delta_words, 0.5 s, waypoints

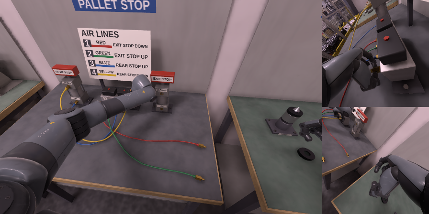R 428 348 205, 0 100 0, -21 0 98, 15, tips 17 24 108, 26 68 109, 6 44 75, -13 40 67. L -196 580 579, 0 99 12, 98 -3 21, 3, tips 17 -31 107, 25 -57 108, 6 -45 63, -14 -43 56. Base. Head 14 44. Camera 617, 0 69 72, 100 0 0

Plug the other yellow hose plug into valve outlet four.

R right 0 open 1t500500500i500500500m500500500r500500500 L right 1 up 1 away 8 tipaway 0 close 3t502494497i500505497m500500500r500500500 B500500500 E499500
